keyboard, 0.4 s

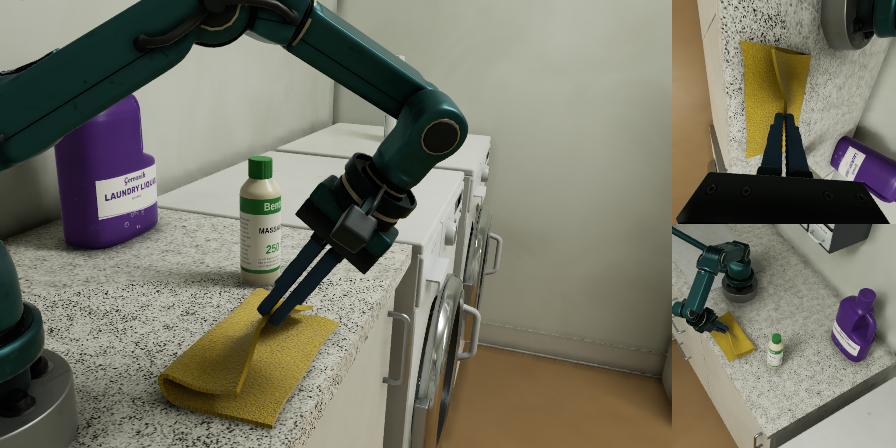R -48 256 519, -56 81 17, -78 -58 23, 4. Camera 318, 1 31 95, 100 -4 0

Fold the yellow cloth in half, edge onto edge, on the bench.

> d22 f24 s7 z2
